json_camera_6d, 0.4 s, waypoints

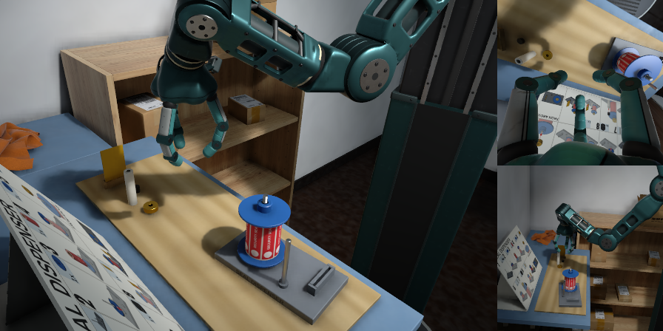R -101 -28 629, -3 86 51, 56 44 -70, 47, tips 0 -32 153, 27 16 153, -28 16 153. Camera 1344, 4 -86 -51
{"arm": {"position": [-0.101, -0.028, 0.629], "rotation": [0.826, -0.269, 0.496, 0.563, 0.436, -0.702], "gripper": 0.047, "thumb": [0.000, -0.032, 0.153], "index": [0.027, 0.016, 0.153], "middle": [-0.028, 0.016, 0.153]}}

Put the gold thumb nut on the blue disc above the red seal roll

{"arm": {"position": [-0.190, -0.034, 0.684], "rotation": [0.952, -0.124, 0.280, 0.304, 0.495, -0.814], "gripper": 0.047, "thumb": [0.000, -0.032, 0.153], "index": [0.027, 0.016, 0.153], "middle": [-0.027, 0.016, 0.153]}}
